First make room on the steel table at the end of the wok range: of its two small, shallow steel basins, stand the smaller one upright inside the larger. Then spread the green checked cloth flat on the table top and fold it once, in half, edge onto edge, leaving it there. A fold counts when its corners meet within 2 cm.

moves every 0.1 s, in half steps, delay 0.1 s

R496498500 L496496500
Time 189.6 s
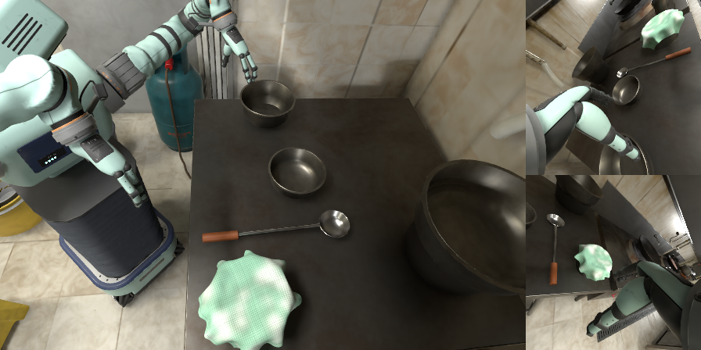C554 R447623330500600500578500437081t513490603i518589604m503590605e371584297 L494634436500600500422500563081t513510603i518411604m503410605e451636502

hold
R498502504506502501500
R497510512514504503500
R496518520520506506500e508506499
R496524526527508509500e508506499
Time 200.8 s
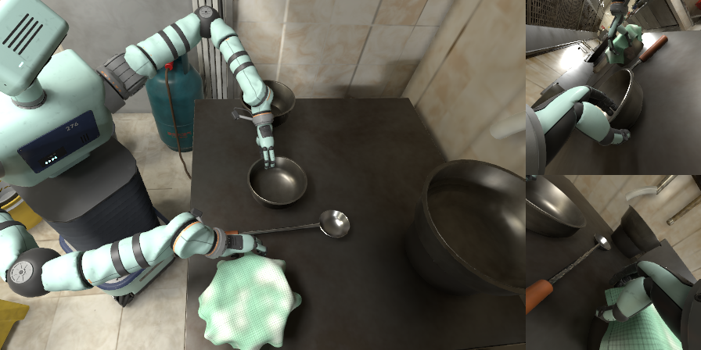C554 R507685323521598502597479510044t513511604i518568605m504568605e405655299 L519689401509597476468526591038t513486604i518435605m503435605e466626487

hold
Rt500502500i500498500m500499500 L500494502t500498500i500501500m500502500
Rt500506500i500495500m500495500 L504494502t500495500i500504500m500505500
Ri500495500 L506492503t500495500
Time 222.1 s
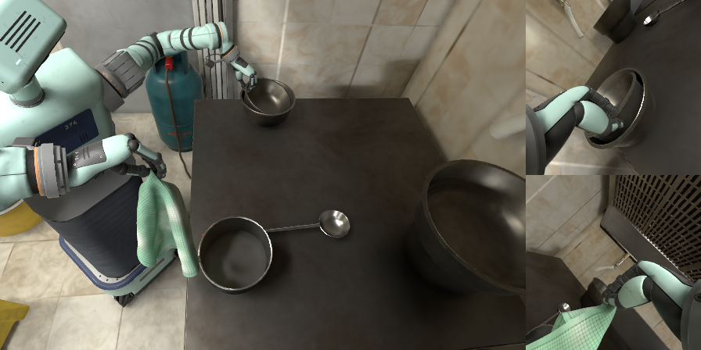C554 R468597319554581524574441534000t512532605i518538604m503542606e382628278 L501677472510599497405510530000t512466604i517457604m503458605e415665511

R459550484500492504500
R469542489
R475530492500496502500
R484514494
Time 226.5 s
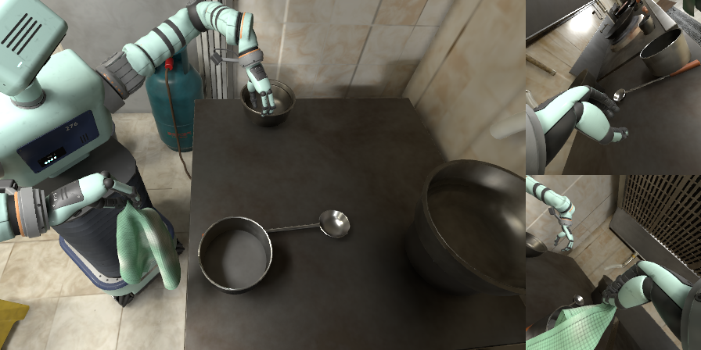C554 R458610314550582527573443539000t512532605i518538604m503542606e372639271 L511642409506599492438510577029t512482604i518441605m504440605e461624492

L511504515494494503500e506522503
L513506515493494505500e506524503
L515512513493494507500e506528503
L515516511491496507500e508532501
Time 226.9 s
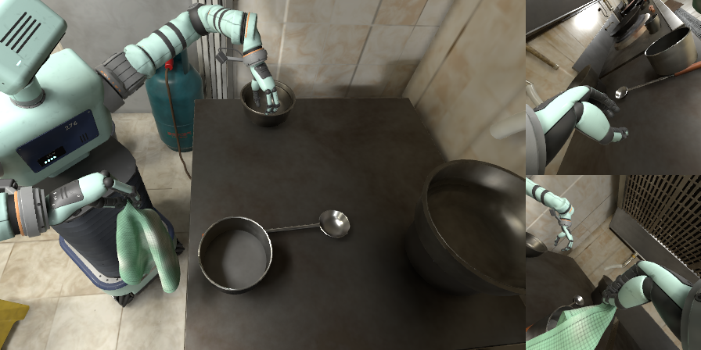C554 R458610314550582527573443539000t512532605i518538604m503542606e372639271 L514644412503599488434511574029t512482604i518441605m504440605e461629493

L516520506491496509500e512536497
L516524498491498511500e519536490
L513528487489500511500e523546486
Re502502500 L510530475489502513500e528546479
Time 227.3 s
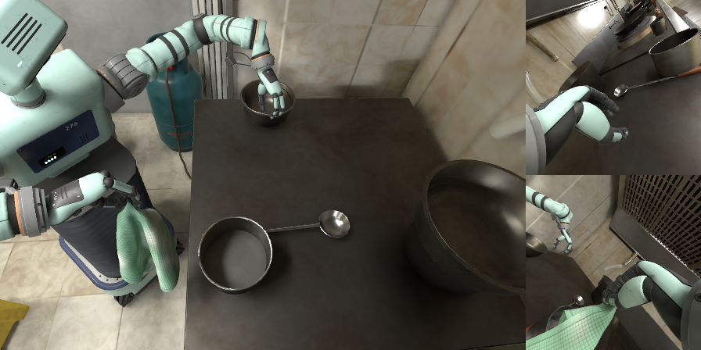C554 R458610314550582526573443539000t512532605i518538604m503542606e372639271 L518649413496598481431511572029t512482604i518441605m504440605e464637493

Re502502500 L508532463491506513500e533542469
L505532448491510513500e540542458
L497526431493514513500e543538450
L490522419495516512500e548532438
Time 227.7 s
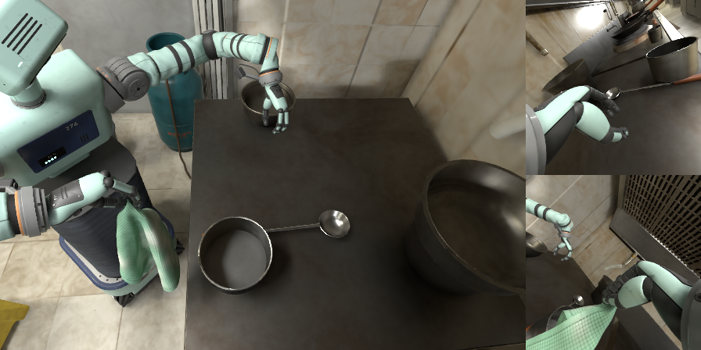C554 R458610314550582526573443539000t512532605i518538604m503542606e372638271 L520657405485596475433509574029t512482604i518441605m504440605e471647486

L483518408497520508500e549524430
L475510401499524506500e547514424
L468502396502524504500e546502418
L462494396504524500500e542492414
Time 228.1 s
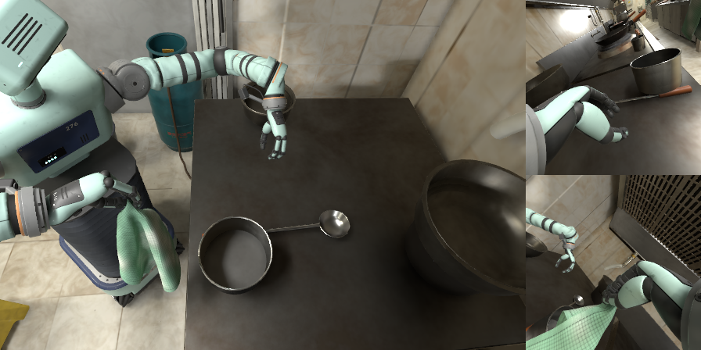C554 R458610314550582526573443539000t512532605i518538604m503542606e372638271 L517662385474594477445505583029t512482604i518441605m504440605e481651472

L455488401506526497500e539480411
L453484407509526493500e530470416
L454480415511522489500e524460418
L457476428511520485500e517454423
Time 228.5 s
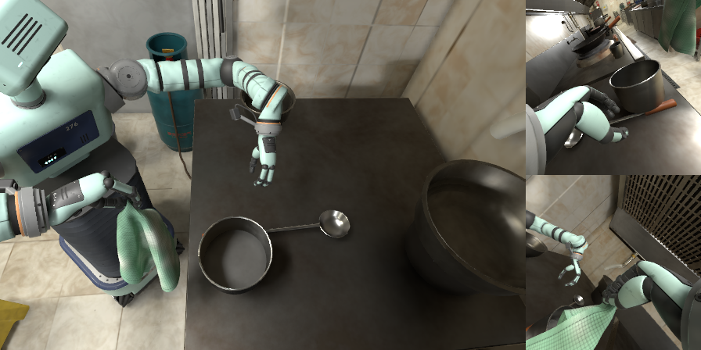C554 R458610314550582527573443539000t512532605i518538604m503542606e372638271 L509661363471595489462500593029t512482604i518441605m504440605e489646454

L458476438513518485500e511452431
R498496502 L463474446514516483500e506452434
L468474457512512483500e501452446
L473476465509510485500e496452457
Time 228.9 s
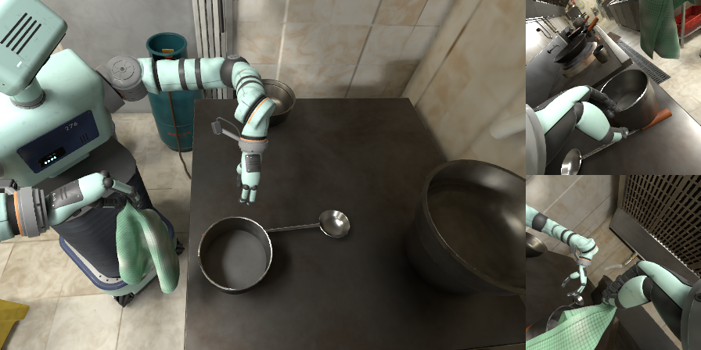C554 R458610314550582527573443539000t512532605i518538604m503542606e372638271 L501656349482598503475493597029t512482604i518441605m504440605e492635439

L478476474509508485500e493456463
L484478482507506487500e493464467
L489484487505504488500e494474475
L491488491505502492500
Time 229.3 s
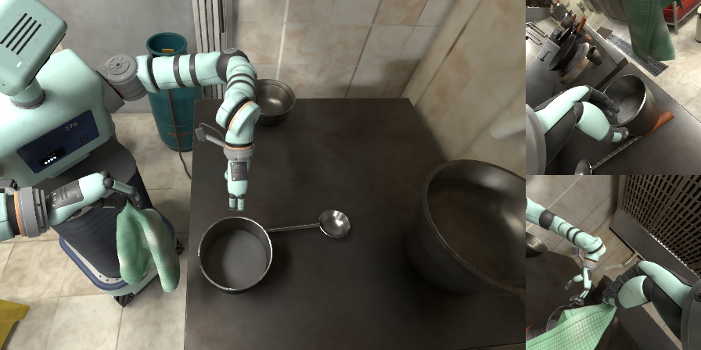C554 R458610314550582527573443539000t512532605i518538604m503542606e372638271 L497652343493599511480488597029t512482604i518441605m504440605e491625432

L494492495502502496500
hold
L498496502500500498500
hold
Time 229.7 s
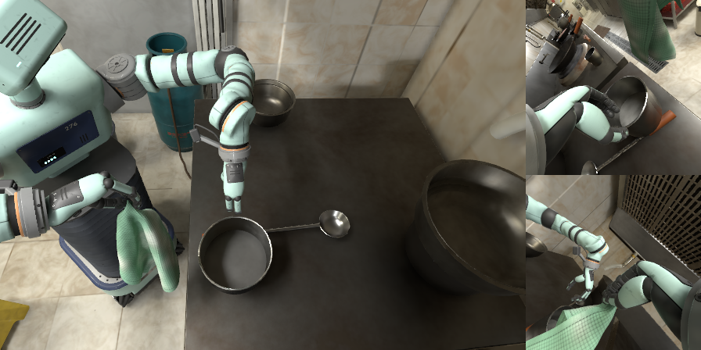C554 R458610314550582527573443539000t512532605i518538604m503542606e372638271 L496651341497599514481486597029t512482604i518441605m504440605e490623429

hold
hold
hold
hold
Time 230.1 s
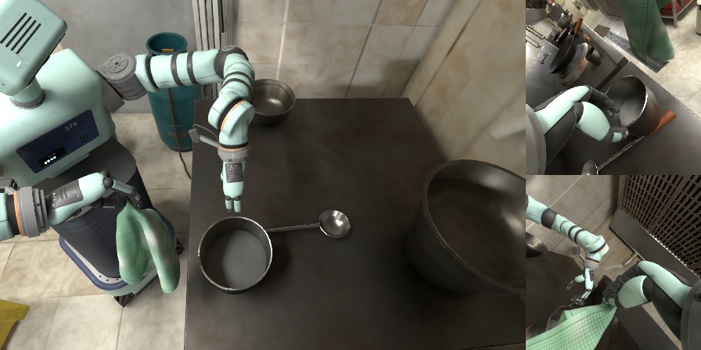C554 R458610314550582527573443539000t512532605i518538604m503542606e372638271 L496651341498599514481486597029t512482604i518441605m504440605e490623429

hold
hold
hold
hold
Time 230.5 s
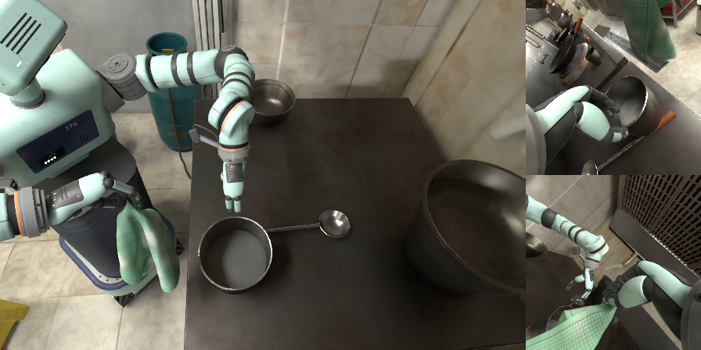C554 R458610314550582527573443539000t512532605i518538604m503542606e372638271 L496651341498599514481486597029t512482604i518441605m504440605e490623429

hold
L498514500
L498532498502500500500
L498548498
L498560496502500500500
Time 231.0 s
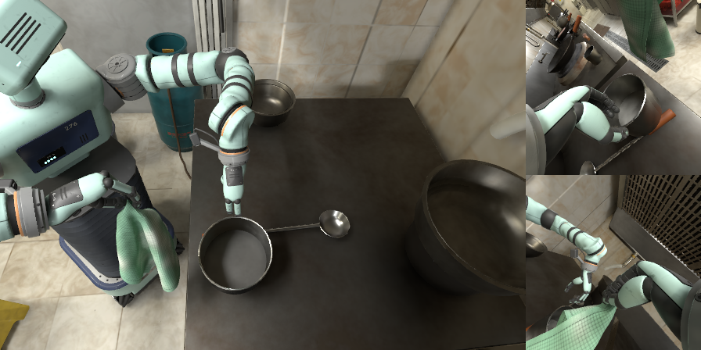C554 R458610314550582527573443539000t512532605i518538604m503542606e372638271 L496654341497599514481485597029t512482604i518441605m504440605e490624429

L499566494
L497564494502500500500
L496550496504500500500
L498532498
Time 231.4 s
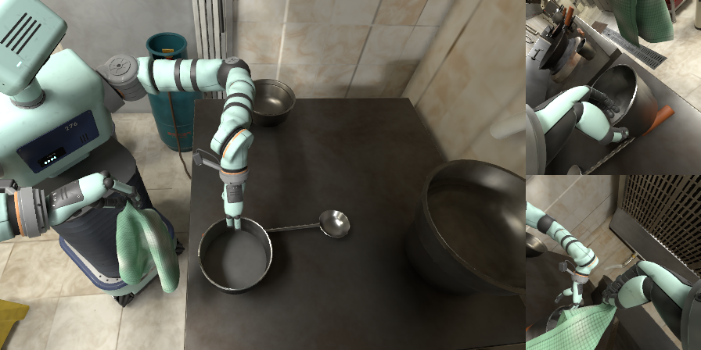C554 R458610314550582527573443539000t512532605i518538604m503542606e372638271 L496669340497599516481484597029t512482604i518441605m504440605e492631428

L498514500
L498502502
hold
hold
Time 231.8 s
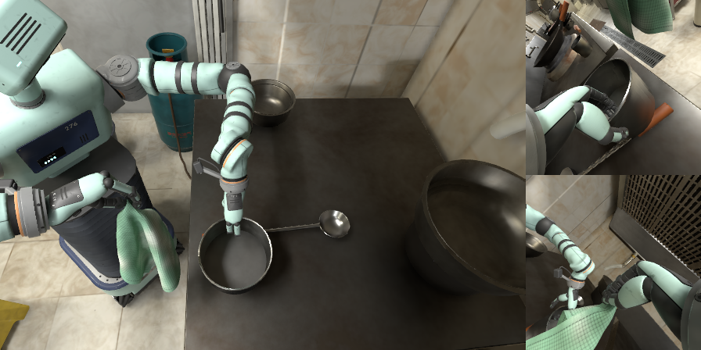C554 R458610314550582527573443539000t512532605i518538604m503542606e372638271 L496674339497598517481482597029t512482604i518441605m504440605e492633428

Lt500498500i500503500m500502500
Lt500496500i500505500m500505500
Li500505500
Lt500496500i500505500m500505500
Lt500497500i500505500m500505500
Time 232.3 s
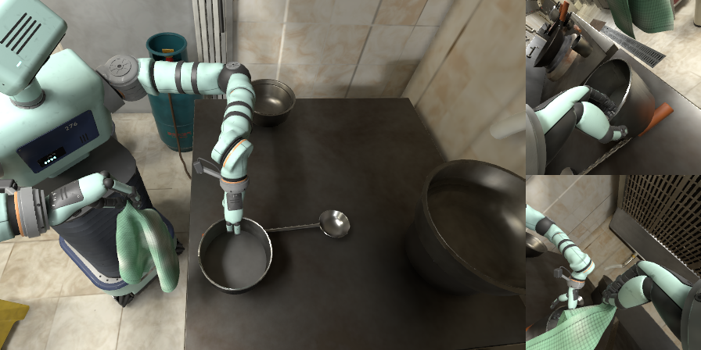C554 R458610314550582527573443539000t512532605i518538604m503542606e372638271 L496674339497598517481482597021t512478604i518445605m504445605e492633428

Lt500497500i500505500m500505500
Lt500497500i500506500m500505500
Lt500497500i500506500m500505500
Lt500496500i500506500m500505500
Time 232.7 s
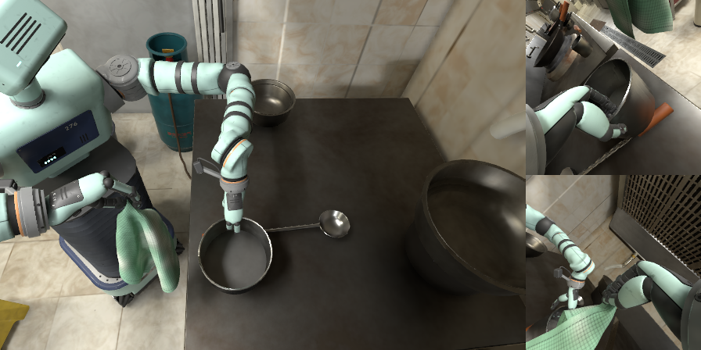C554 R458610314550582527573443539000t512532605i518538604m503542606e372638271 L496674339497598517481482597011t513475604i518452606m504451605e492633428

Lt500496500i500506499m500505500
Lt500496500i500504499m500505500
Lt500496501i500501500
Lt500495499i499504499m500502499
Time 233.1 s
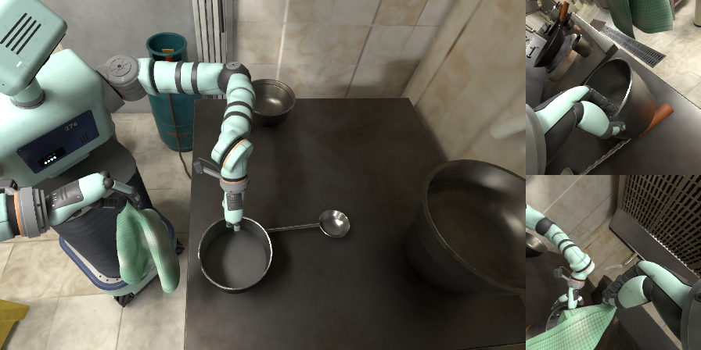C554 R458610314550582527573443539000t512532605i518538604m503542606e372638271 L496674339497598517481482597003t513471604i518456606m504456606e492633428

Lt502483493i498513494m500505496
Lt503477489i498517491m500508495
Li499516492
Lt502477490i500516493m501509496
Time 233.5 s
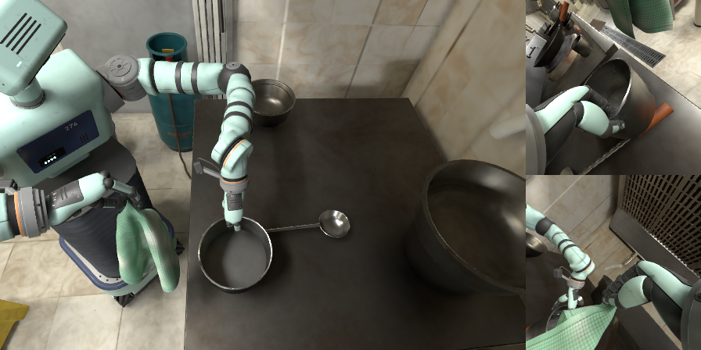C554 R458610314550582527573443539000t512532605i518538604m503542606e372638271 L496674339497598517481482597000t513469604i517458605m503457605e492633428

hold
hold
Li499516492
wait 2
L498490498498500500500
L501484492496500500500
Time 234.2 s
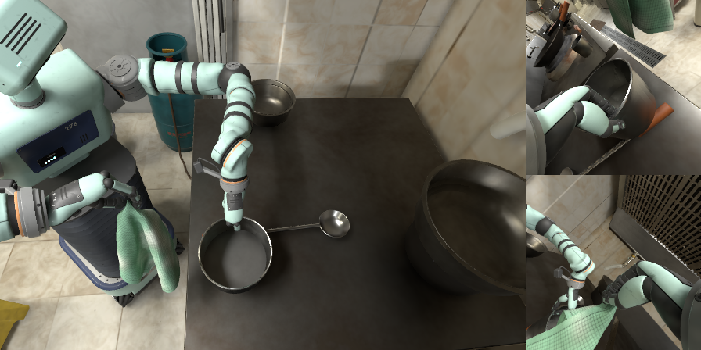C554 R458610314550582527573443539000t512532605i518538604m503542606e372638271 L496674339497598517481483597000t513469604i517459605m503457605e492633428

L508486475492500499500
L516494459490500499500
L519502452490500497500t502475488i498516492
L521504452488500497500t502472486i498518490m501510494
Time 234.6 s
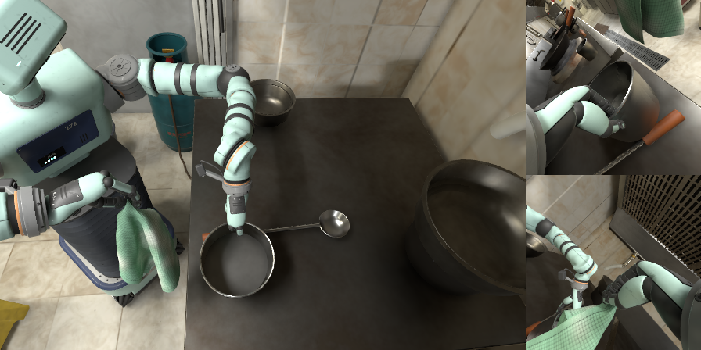C554 R458610314550582527573443539000t512532605i518538604m503542606e372638271 L498672334497599512481487597000t513469604i517459605m503457605e492634424

L518506458490500497500t503470484i498520489m501511494
L513510465492500497500t503468482i497521488m502512493
L511514469492500497500
L511516471492500497500t503469483
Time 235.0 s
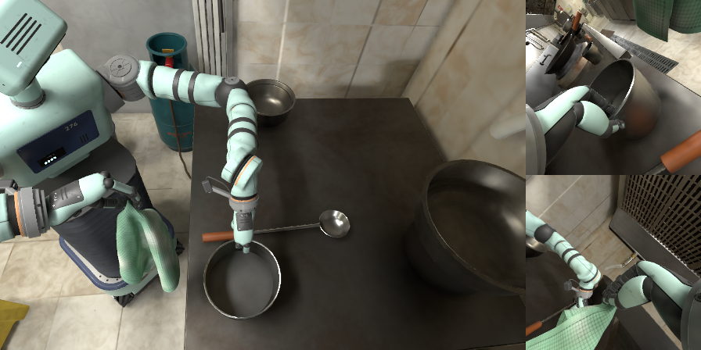C554 R458610314550582527573443539000t512532605i518538604m503542606e372638271 L503674324498600506481494598000t513469604i518459605m505457605e491638417

L511514473
L508512477494498499500
L506510480
L505506488496500498500
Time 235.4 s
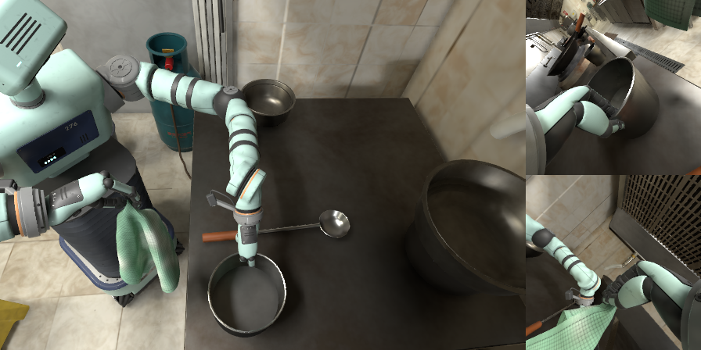C554 R458610314550582527573443539000t512532605i518538604m503542606e372638271 L506678317499600502481498598000t512469604i518459605m503457605e490642412

L501502494
hold
hold
hold
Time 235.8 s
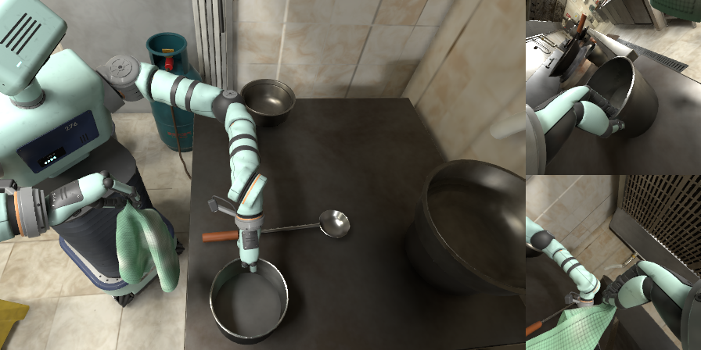C554 R458610314550582527573443539000t512532605i518538604m503542606e372638271 L507680315500600500481500598000t512469604i518459605m503457605e489643410

L498498502t501483493i499511495m501506497
Lt500499500i500501500m500501500
L498498502t500501500i501499500m500499500
Lt500501500i501498500m500498500
Lt500501499i501496500m500498499
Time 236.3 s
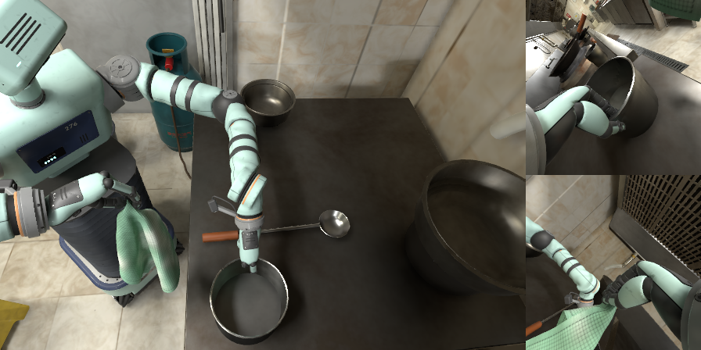C554 R458610314550582527573443539000t512532605i518538604m503542606e372638271 L507680315500600500481500598002t512472605i517458605m502456606e489643410

L498496502t500502500i500496500m500497500
L498492502t501507500i500486499m500490500
L498484504t501514500i501478498m500487500
L497464506t501510500i500481499m501488500
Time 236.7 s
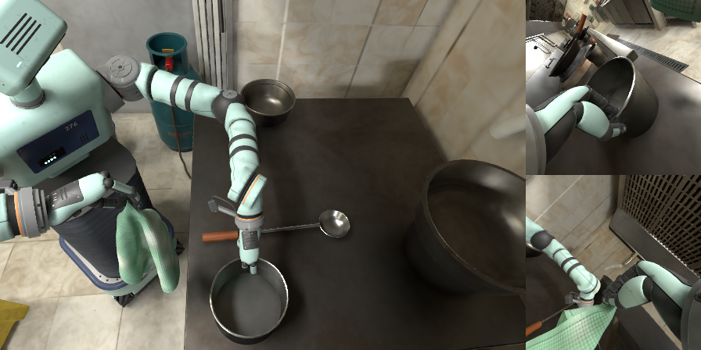C554 R458610314550582527573443539000t512532605i518538604m503542606e372638271 L507679315500600500481500598013t512476604i517452606m502449605e489643410

L497444508t500504500i500490500
L491424513498498502500t500499500i500499501e502460504
L482414520497496506500
L477428528493490513500
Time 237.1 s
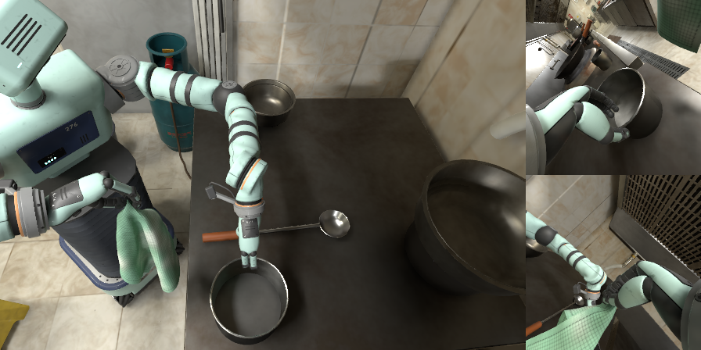C554 R458610314550582527573443539000t512532605i518538604m503542606e372638271 L505667317499600499480501598031t513483604i518439605m503440605e490637412

L473446534488482523500
L466462537487478527500
L462468541487478527500
L460468542485480527500
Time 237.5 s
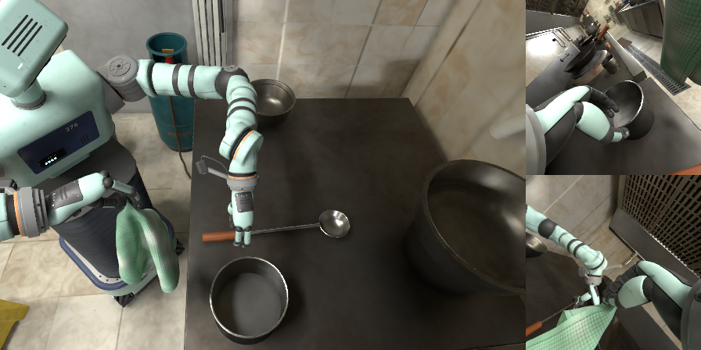C554 R458610314550582527573443539000t512532605i518538604m503542606e372638271 L499656324484598489466505594030t513482604i518439605m503440605e491631421

L460468540485480529500
L460468540487478529500
L460470540487478527500
L460470540485480527500
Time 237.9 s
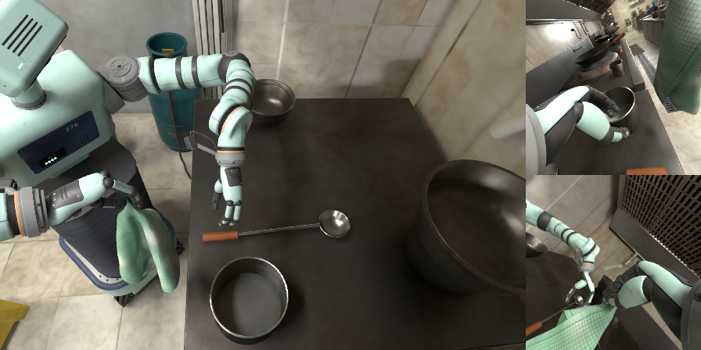C554 R458610314550582527573443539000t512532605i518538604m503542606e372638271 L490649332468591475450506586030t513482604i518439605m503440605e492629434

L458470540485480529500
L458470538487478529500
L459472534487480527500
L456478524485480527500
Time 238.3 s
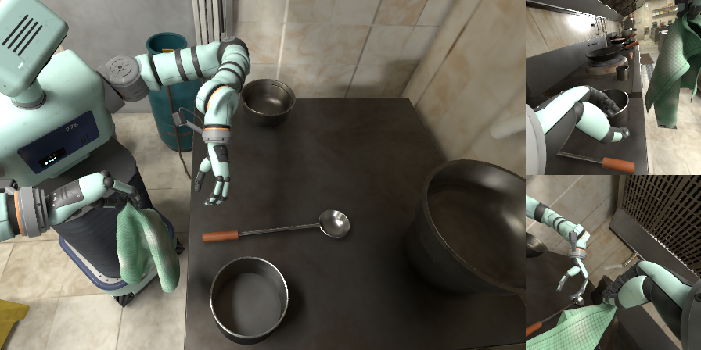C554 R458610314550582527573443539000t512532605i518538604m503542606e372638271 L480643340456580459435504576030t513482604i518439605m503440605e489627447

L453482512483480527500
L448486493482480524500
L444492477478482522500
L443498466478484520500
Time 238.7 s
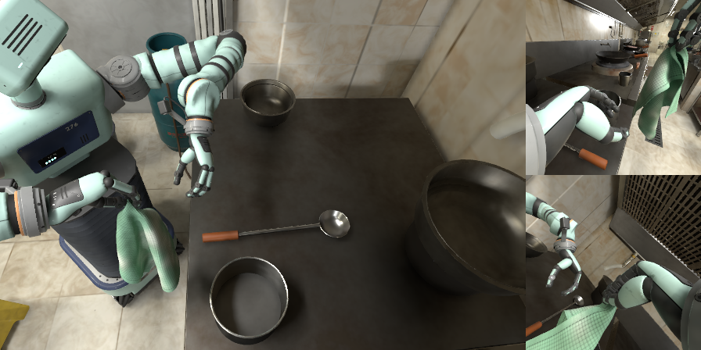C554 R458610314550582527573443539000t512532605i518538604m503542606e372638271 L470639340451564442424500565030t513482604i518439605m503440605e488625453

L447502463478486516500
L457502466483488514500
L466500475487490511500
L481498488
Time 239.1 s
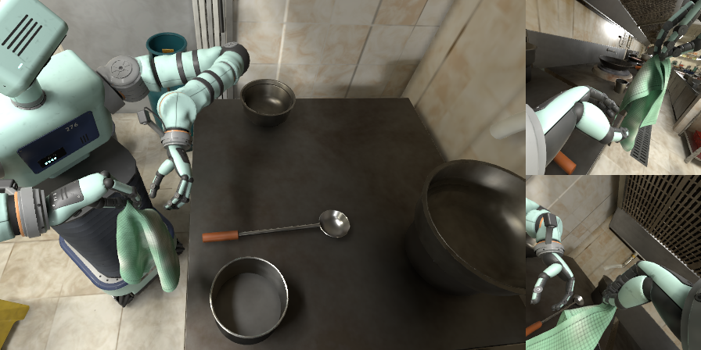C554 R458610314550582527573443539000t512532605i518538604m503542606e372638271 L460639332450549429418500557030t513482604i518439605m503440605e490630445

L494498499498498502500
L498498502
hold
L498498500
L491498493
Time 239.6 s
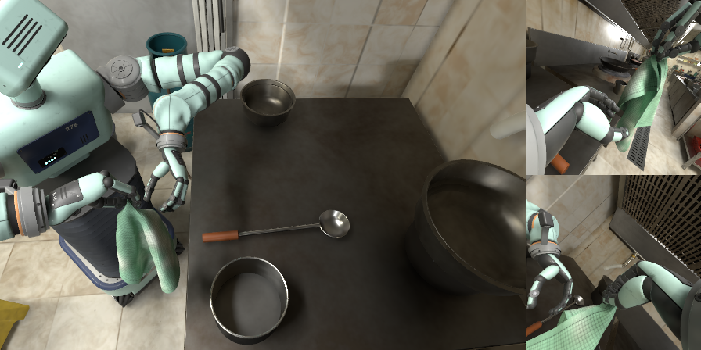C554 R458610314550582527573443539000t512532605i518538604m503542606e372638271 L459639331451547427417500556030t513482604i518439605m503440605e491632442

L483498484
L476500476
L469502469e503504450
L467500465
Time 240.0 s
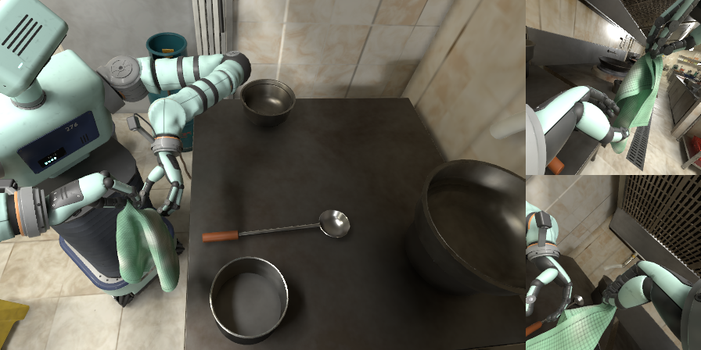C554 R458610314550582527573443539000t512532605i518538604m503542606e372638271 L456640327451547427417500556030t513482604i518439605m503440605e492632437

L467500467
L474500475
L481500484
L491498493
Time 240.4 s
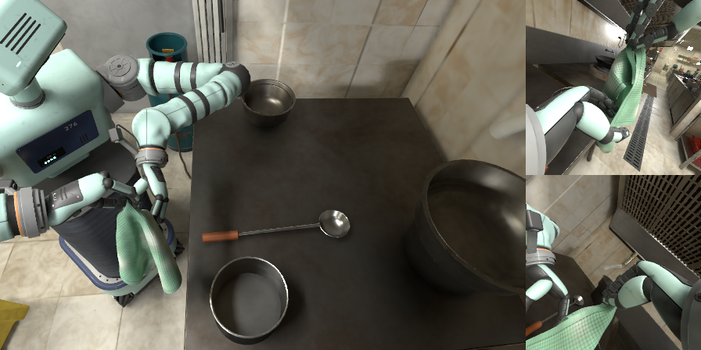C554 R458610314550582527573443539000t512532605i518538604m503542606e372638271 L450641320451547427417500556030t513482604i518439605m503440605e492633426

hold
hold
L498498502
hold
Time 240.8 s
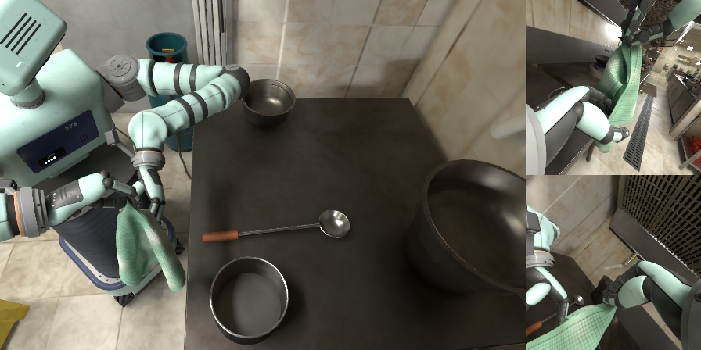C554 R458610314550582527573443539000t512532605i518538604m503542606e372638271 L449641319451547427417500556030t513482604i518439605m503440605e492633424

hold
Lt500497500i500503500m500503500
Lt500495500i500505500m500505500
Lt500495500i500505500m500506500
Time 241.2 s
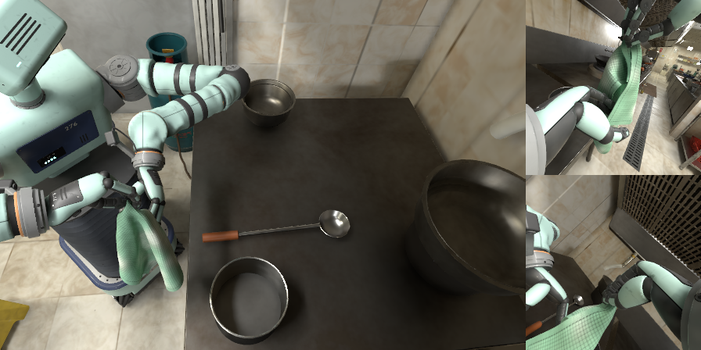C554 R458610314550582527573443539000t512532605i518538604m503542606e372638271 L449641319451547427417500556029t513482604i518440605m503440605e492633424

Lt500495500i500505500m500506500
Lt500496500i500505500m500506500
Lt500496500i500506500m500506500
Lt500496500i500506500m500506500
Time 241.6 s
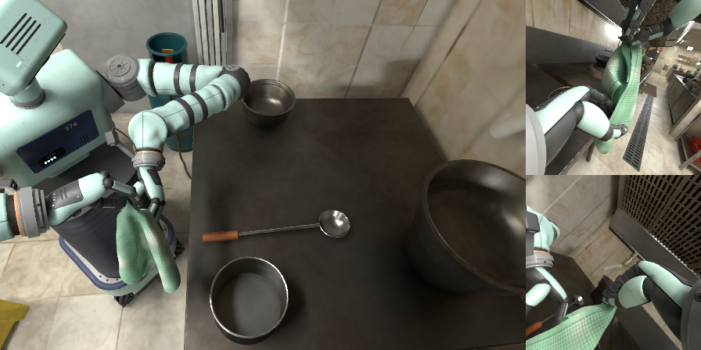C554 R458610314550582527573443539000t512532605i518538604m503542606e372638271 L449641319451547427417500556016t513476604i518446606m503448606e492633424

Lt500496500i500506500m500506500
Lt500496500i500506500m500506500
Lt500495500i500506500m500506500
Lt500495500i500506499m500506499
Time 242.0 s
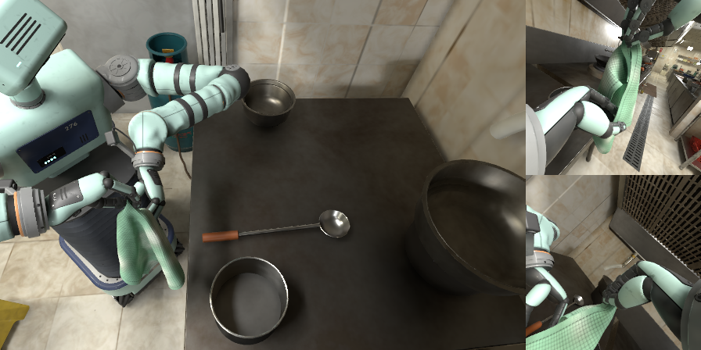C554 R458610314550582527573443539000t512532605i518538604m503542606e372638271 L449641319451547427417500556005t513471605i518453606m503455606e492633424

Lt500495500i500507498m500506499
Lt500495500
Lt500493500
Lt500494498i499503499
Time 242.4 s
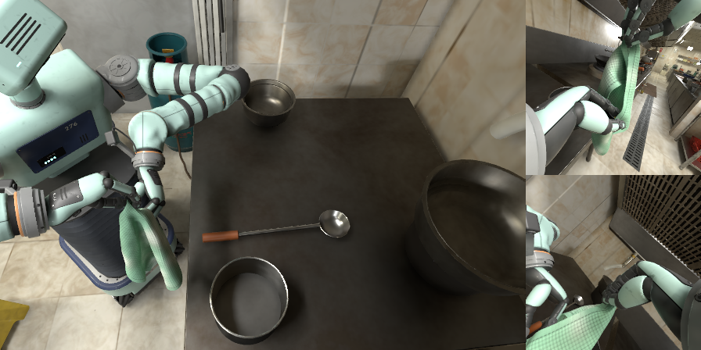C554 R458610314550582527573443539000t512532605i518538604m503542606e372638271 L449641319451547427417500556000t513469605i518457606m503461606e492633424

Lt501487495i498508497m501505498
Lt501481492i498513494m501507496
Lt502479492i498514494
hold
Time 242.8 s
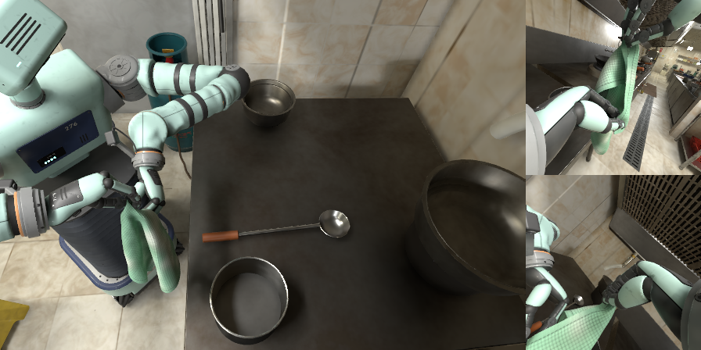C554 R458610314550582527573443539000t512532605i518538604m503542606e372638271 L449641319451547427417500556000t513468605i518458605m504462606e492633424

hold
hold
hold
hold
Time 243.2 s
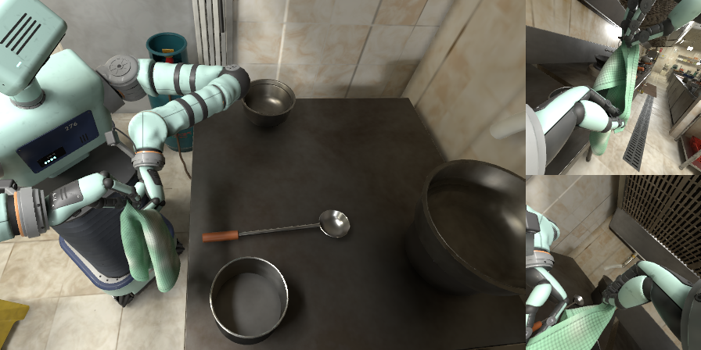C554 R458610314550582527573443539000t512532605i518538604m503542606e372638271 L449641319451547427417500556000t514467605i520459605m504463605e492633424

L500498502
hold
hold
hold
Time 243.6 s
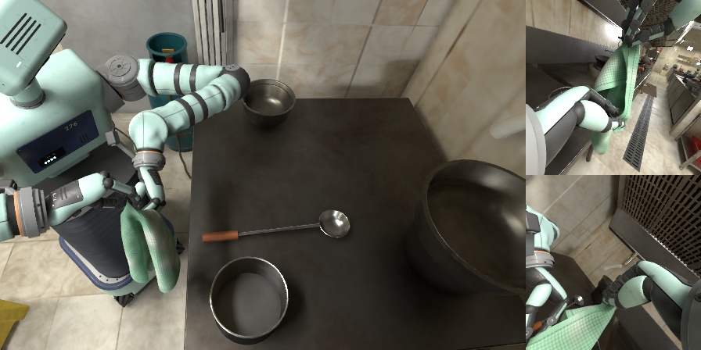C554 R458610314550582527573443539000t512532605i518538604m503542606e372638271 L449641319451547427417500556000t514467605i520459605m504463605e492633424

hold
hold
R494502499502508502500 L503486510503502494500
R490508497506518505500 L510476521509502489500
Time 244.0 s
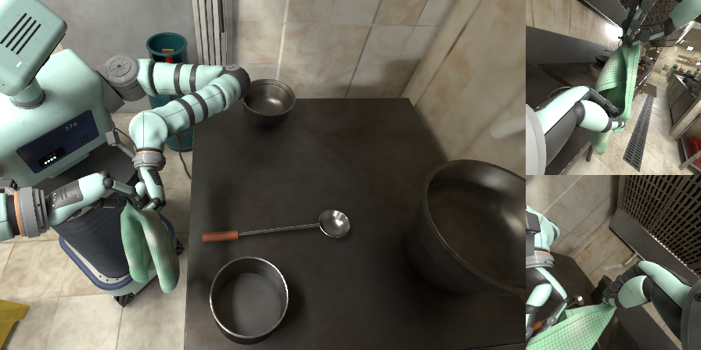C554 R458610314550582527573443539000t512532605i518538604m503542606e372638271 L449641319451547427417500556000t514467605i520459605m504463605e492633424

R484512496507526507500 L515464530514502483500
R480514494507530509500 L521456536516502477500
R482516494509534511500 L522452538518502476500
R486518497509534511500 L523452536518502476500
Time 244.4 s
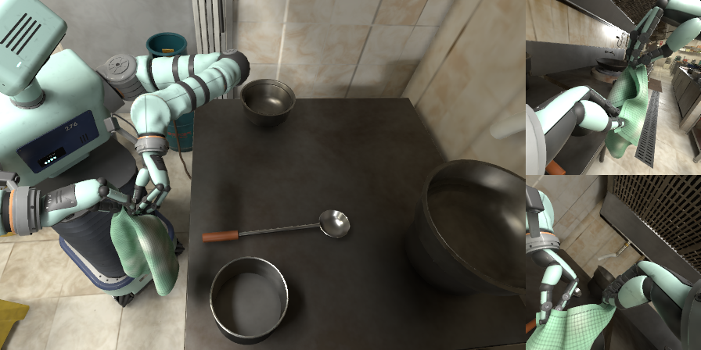C554 R455614313550584522581445522000t512532605i518538604m503542606e366636269 L453635325456559432418505557000t514466605i520459605m504463605e490624431

R488520501511532509500 L521452532519502474500
R489520505513530509500 L517450528519500472500
R491518509517528510500 L514450525517498469500
R493516513519526508500 L514448523515498467500
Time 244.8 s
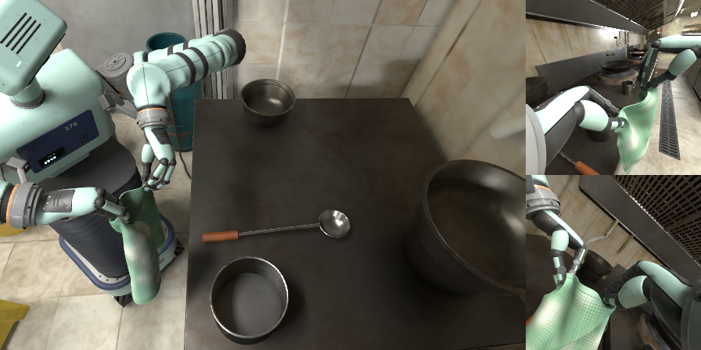C554 R453619312549586517587451496000t512533605i518538604m503542606e361632268 L458625332469576442420512559000t514466605i520459605m504463605e487613435

R494518518522526506500 L512448521515498467500
R496518520522526506500 L510448519515498467500
R496518520522524506500 L508452517515498469500
R498516518520520506500 L509456515513498471500
